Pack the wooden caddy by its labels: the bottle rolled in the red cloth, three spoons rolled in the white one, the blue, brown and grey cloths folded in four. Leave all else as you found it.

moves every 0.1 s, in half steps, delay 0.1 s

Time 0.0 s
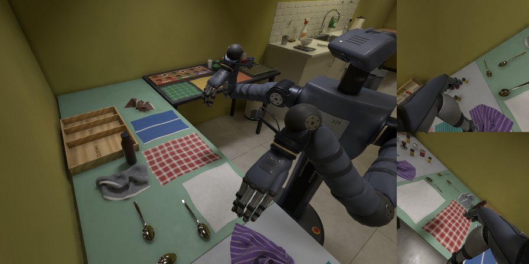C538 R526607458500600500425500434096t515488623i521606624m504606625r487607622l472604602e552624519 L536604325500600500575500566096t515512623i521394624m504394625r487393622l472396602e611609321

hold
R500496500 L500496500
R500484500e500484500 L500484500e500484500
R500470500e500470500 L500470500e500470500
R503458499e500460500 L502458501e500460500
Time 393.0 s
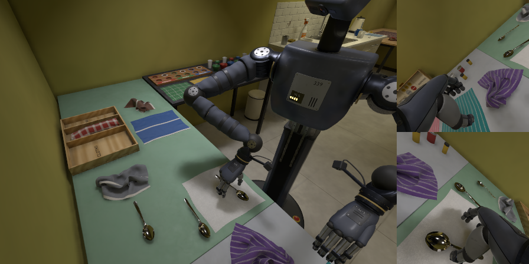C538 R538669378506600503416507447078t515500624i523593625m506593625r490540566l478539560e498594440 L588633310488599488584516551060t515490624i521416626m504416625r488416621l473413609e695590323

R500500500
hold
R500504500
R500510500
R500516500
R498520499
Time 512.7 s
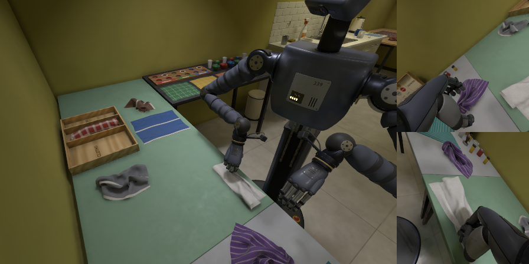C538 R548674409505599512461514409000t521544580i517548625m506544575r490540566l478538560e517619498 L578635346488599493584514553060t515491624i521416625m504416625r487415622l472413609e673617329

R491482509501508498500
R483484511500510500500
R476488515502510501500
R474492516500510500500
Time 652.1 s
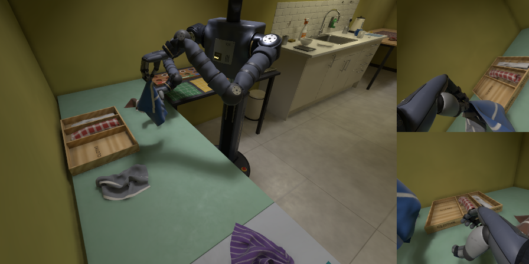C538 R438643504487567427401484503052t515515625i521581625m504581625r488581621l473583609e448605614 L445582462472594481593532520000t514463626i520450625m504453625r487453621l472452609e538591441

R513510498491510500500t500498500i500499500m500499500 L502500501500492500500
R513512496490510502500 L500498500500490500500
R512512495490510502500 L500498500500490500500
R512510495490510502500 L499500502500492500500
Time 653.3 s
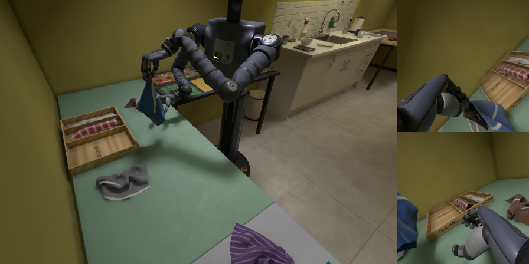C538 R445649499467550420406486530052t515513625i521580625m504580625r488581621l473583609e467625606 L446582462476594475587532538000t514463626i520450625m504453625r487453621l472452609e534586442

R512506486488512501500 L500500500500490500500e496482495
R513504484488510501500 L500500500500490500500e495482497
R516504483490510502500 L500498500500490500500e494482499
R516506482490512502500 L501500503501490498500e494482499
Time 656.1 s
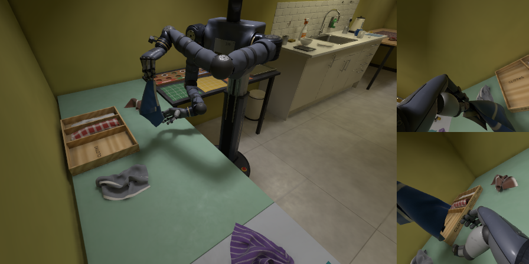C538 R456651478438523425423500564052t515513625i521580625m504580625r488581621l473583609e490640574 L446582462490594467559532574000t514463626i520450625m504453625r487453621l472452609e525564445

hold
hold
hold
hold
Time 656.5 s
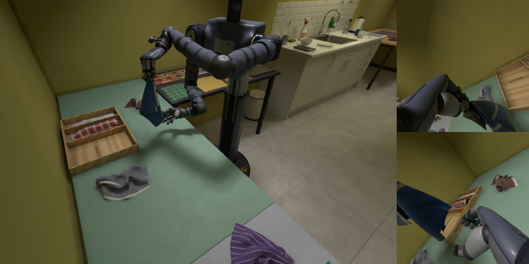C538 R456651478438523425423500564052t515513625i521580625m504580625r488581621l473583609e490640574 L446582462490594467559532574000t514463626i520450625m504453625r487453621l472452609e525564445

hold
hold
hold
hold
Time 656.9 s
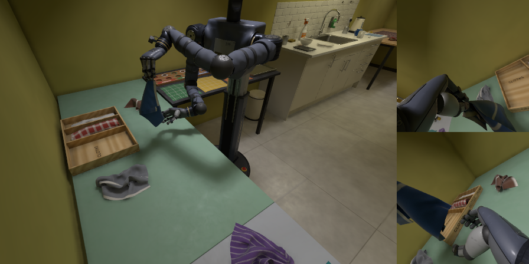C538 R456651478438523425423500564052t515513625i521580625m504580625r488581621l473583609e490640574 L446582462490594467559532574000t514463626i520450625m504453625r487453621l472452609e525564445

hold
hold
hold
hold
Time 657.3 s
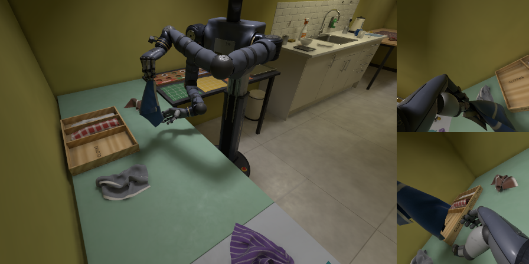C538 R456651478438523425423500564052t515513625i521580625m504580625r488581621l473583609e490640574 L446582462490594467559532574000t514463626i520450625m504453625r487453621l472452609e525564445

hold
R500500496
R497500489497502501500
R495500484497504501500
R494500481499506502500
R492500480499506502500
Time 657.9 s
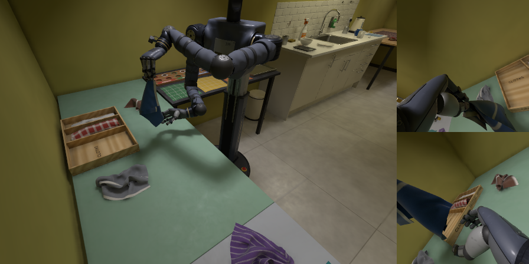C538 R455651474436521426425500566052t515513625i521580625m504580625r488581621l473583609e491640570 L446582462490594467559532574000t514463626i520450625m504453625r487453621l472452609e525564445

R491500479499504502500e513502475
R491500479497504501500e528504476
R491500479497504501500e541502478
R491498482499504502500e548500478
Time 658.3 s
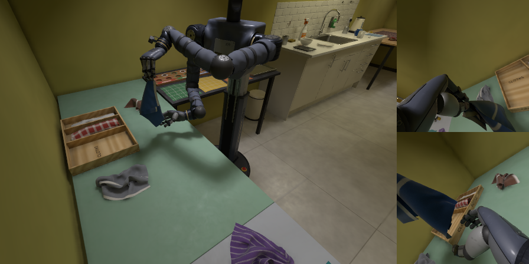C538 R453651470433519428427500568052t515513625i521580625m504580625r488581621l473583609e496641564 L446582462490594467559532574000t514463626i520450625m504453625r487453621l472452609e525564445

R491496482499506502500e551498477
R490496481496504503500e552496473
R489498483499504502500e551494475
R490498486
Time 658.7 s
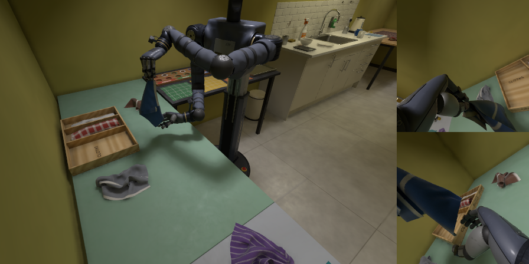C538 R450650466431517430429500570052t515513625i521580625m504580625r488581621l473583609e507640559 L446582462490594467559532574000t514463626i520450625m504453625r487453621l472452609e525564445

R491494486
R492494489e480500492
R494498495e477502497
Re487502500
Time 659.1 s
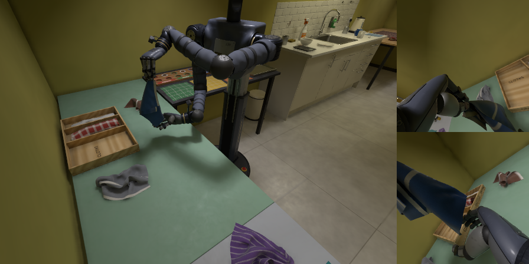C538 R448649463430518431430500571052t515513625i521580625m504580625r488581621l473583609e505640557 L446582462490594467559532574000t514463626i520450625m504453625r487453621l472452609e525564445

hold
hold
Rt500501500i500498500m500498500r500498500l500499500
Rt500505500i500495500m500495500r500495500l500496500
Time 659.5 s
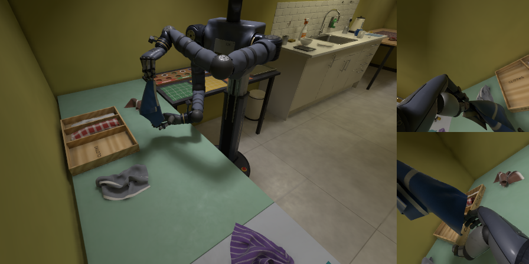C538 R448649463430518431430500571052t515513625i521580625m504580625r488581621l473583609e504640557 L446582462490594467559532574000t514463626i520450625m504453625r487453621l472452609e525564445

R500500500m500495500l500496500
Rt500505500i500495500m500495500r500495500l500496500
Rt500504500i500495500m500495500r500495500l500496500
Rt500504500i500495500m500495500r500495500l500496500
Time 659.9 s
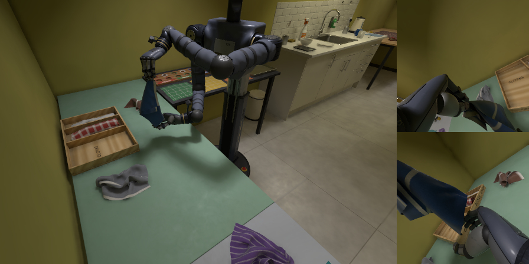C538 R448649463430518431430500571040t515519625i521574625m504574625r488575621l473578609e504640556 L446582462490594467559532574000t514463626i520450625m504453625r487453621l472452609e525564445

Rt500504500i500495500m500495500r500495500l500496500
Rt500505500i500495500m500495500r500495500l500495500
Rt500505500i500495500m500495500r500495500l500495500
Rt500505500i500495500m500495500r500495500l500495500
